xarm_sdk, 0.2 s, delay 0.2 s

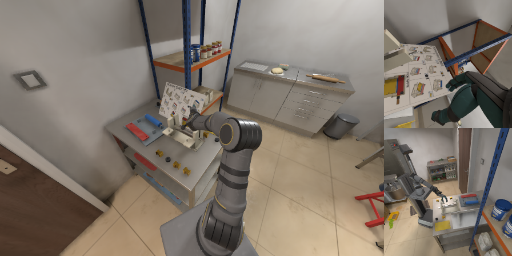R 616 -197 228, 43 -47 -77, 81 -18 56, 56, tips 13 5 104, 17 74 106, 4 74 105. Base. Head -26 42. Camera 15 122 721, 67 -33 -67, -44 -90 0
arm.set_servo_cartesian([616.0, -196.8, 228.0, 144.0, 18.0, 65.1])
arm.set_gripper_position(596)
arm.move_thumb(12.9, 4.8, 104.2)
arm.move_index(17.3, 73.8, 105.6)
arm.move_middle(3.9, 74.1, 104.9)
base.move(0.0, 0.0, 0.0)
head.move(-26.1, 42.0)

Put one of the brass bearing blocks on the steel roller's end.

arm.set_servo_cartesian([607.0, -225.7, 226.6, 154.7, 22.1, 84.8])
arm.set_gripper_position(597)
arm.move_thumb(13.0, 5.1, 104.2)
arm.move_index(17.8, 73.8, 105.1)
arm.move_middle(3.9, 74.7, 105.4)
base.move(0.1, 0.0, 0.0)
